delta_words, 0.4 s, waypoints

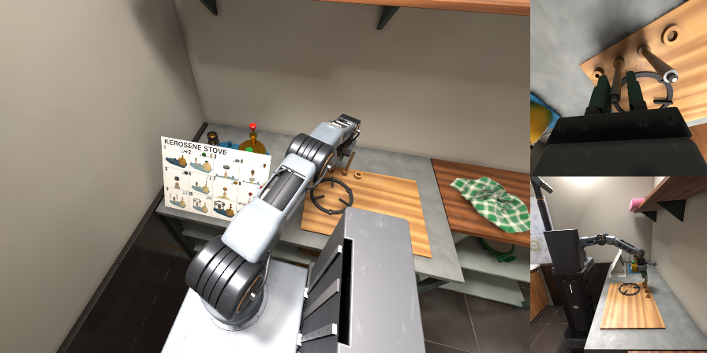R 311 703 665, 12 97 19, 86 0 -52, 26. Base. Head -75 52. Camera 836, 0 79 61, 100 0 0

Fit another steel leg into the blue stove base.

R down 1 tipaway 0 close 11 B500500500 E500500
